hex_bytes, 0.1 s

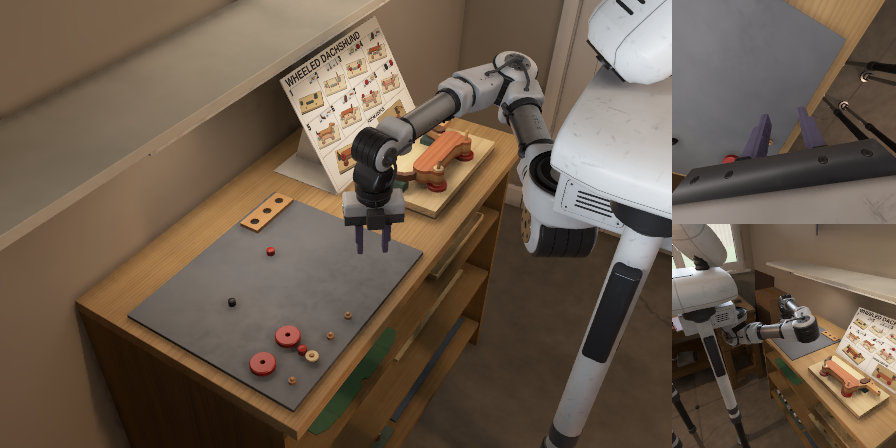R 59 857 961, 0 100 0, 100 0 8, 38. Base. Camera 956, -1 64 77, 100 1 0

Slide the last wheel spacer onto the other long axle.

6FD71D8147F47FC73AA82800800800
